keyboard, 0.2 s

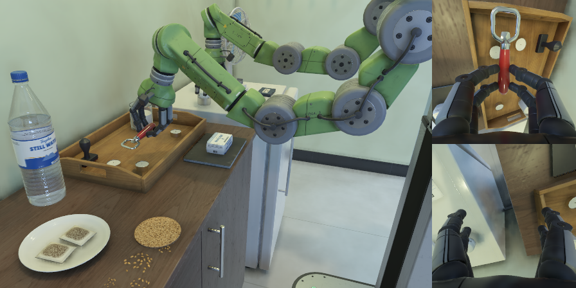R -8 350 1266, 0 100 0, -58 0 -82, 126, tips 18 -74 147, 18 74 147, -18 74 147, -18 -74 147. L -184 354 860, -32 93 15, -89 -35 29, 13, tips 18 14 146, 18 -14 145, -18 -16 146, -18 16 146. Camera 1334, 0 42 91, 100 -1 0

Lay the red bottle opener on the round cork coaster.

L> d13 r1 s45 x13
